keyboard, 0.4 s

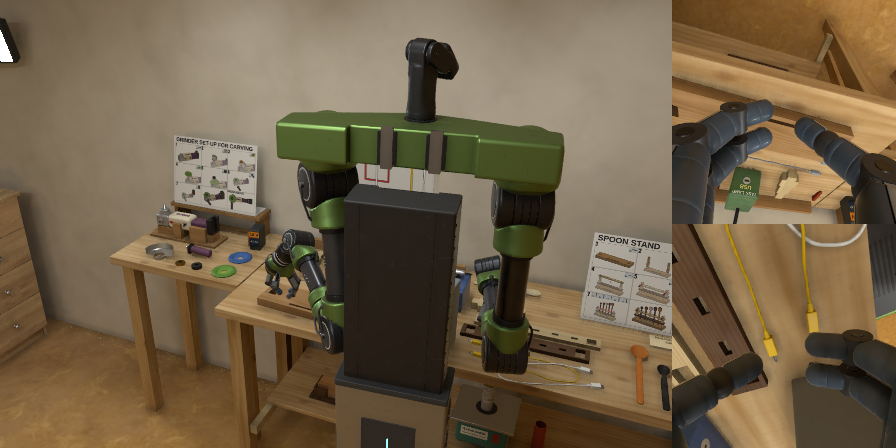R 474 1074 1588, -2 100 0, -59 -1 -81, 27, tips 0 -23 130, 12 22 130, -12 21 131. L -166 993 1654, 7 95 30, -98 0 22, 15, tips 0 17 145, 12 -16 146, -12 -16 146. Base. Camera 2030, 0 42 91, 100 0 0

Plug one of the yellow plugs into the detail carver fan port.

R> a19 f49 s15 q5 j2 x1
